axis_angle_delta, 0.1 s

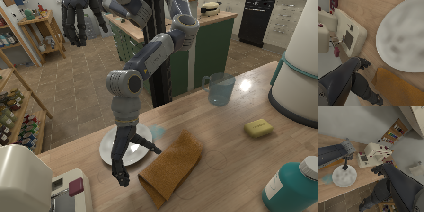R 518 62 366, 0 0 -100, 100 0 0, 96, tips 15 -12 123, 21 106 124, 4 106 125, -13 107 122, -28 104 102. L 728 257 75, 7 57 -82, -67 64 39, 96, tips 15 12 123, 22 -105 124, 4 -106 125, -12 -107 122, -28 -104 103. Camera 917 421 487, -70 -31 -65, -33 94 -10

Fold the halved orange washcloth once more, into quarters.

right position: 0.0 0.1 0.0; rotation: 0.31 -0.92 0.24 0.1
left position: -0.5 0.4 1.2; rotation: -0.81 0.02 0.59 9.4; thumb: 0.0 0.0 0.0; index: 0.0 -0.1 0.0; middle: 0.0 0.1 0.0; ring: 0.0 0.0 0.0; little: 0.0 -0.1 0.0
